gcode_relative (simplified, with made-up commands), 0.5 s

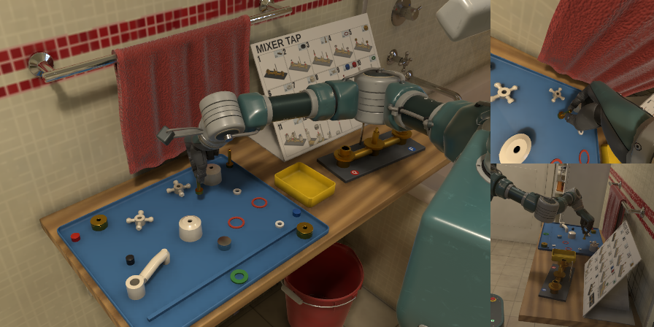R 617 -139 81, 0 0 -100, 87 -50 0, 0, tips 15 38 124, 16 56 125, 7 45 63, -10 43 57, -22 42 51. Base. Camera 49 486 698, 48 -67 -57, -81 -58 1

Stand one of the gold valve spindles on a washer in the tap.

G91 G1 X-1.0 Y-2.6 Z29.6 A0.0 B0.0 C0.0 S0.1
